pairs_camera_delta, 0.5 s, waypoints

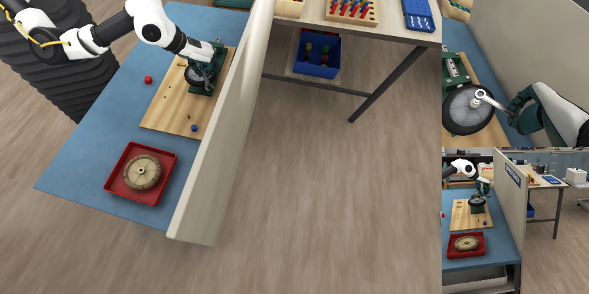R -54 -248 666, 8 45 89, 96 -26 4, 9, tips 15 32 124, 24 56 126, 6 57 125, -10 43 56, -22 41 51. Base. Camera 647, -2 -45 -89

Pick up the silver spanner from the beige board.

position x=+1 y=+4 z=+3 rotation rx=+0.1 ry=+0.1 rz=-0.4 grip=-9 thumb thumb_x=+2 thumb_y=+16 thumb_z=-5 index index_x=-2 index_y=-9 index_z=-3 middle middle_x=-1 middle_y=-7 middle_z=-3 ring ring_x=+0 ring_y=+0 ring_z=+0 little little_x=+1 little_y=-1 little_z=+1 | base forward=+0 left=+0 turn_left=+0.0
